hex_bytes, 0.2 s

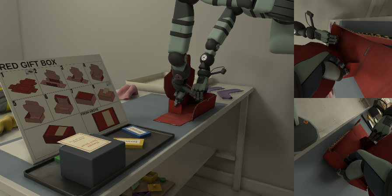R 280 314 1278, 16 96 22, -58 27 -77, 5, tips 11 29 103, 16 45 102, 4 47 102, -10 48 100. L 131 296 1133, -36 90 24, -54 1 -84, 0, tips 14 -34 103, 14 -43 103, 6 -38 53, -8 -36 47. Base. Camera 1123, 0 23 97, 100 -1 0

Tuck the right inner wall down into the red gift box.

7FE8027FE76C7F27FCEF57EF77C81D7EC82480C80081880080080F8007FD802805800800800FFF800800800800800800800800800800800800800800800
